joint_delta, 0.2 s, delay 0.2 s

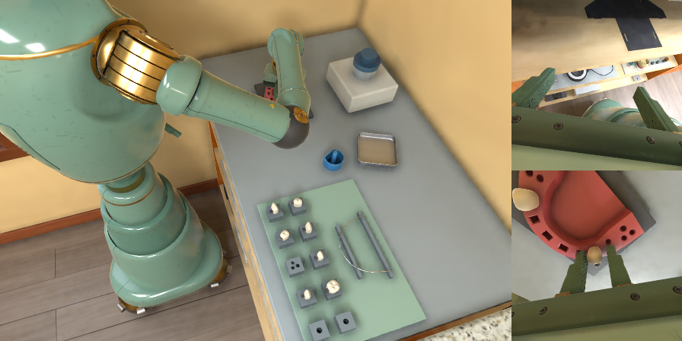R joints 44 40 -56 94 89 -110 55, 447 -250 938, 1 -3 -100, 41 -91 3, 28. L joints -12 21 -36 97 -143 39 -54, 267 32 804, 32 -69 -65, -86 -50 11, 110. Torso joints 462. Base. Camera -229 -713 1787, 42 36 -83, 64 -77 -1

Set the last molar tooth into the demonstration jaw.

R511506500512525483514500 B500500500
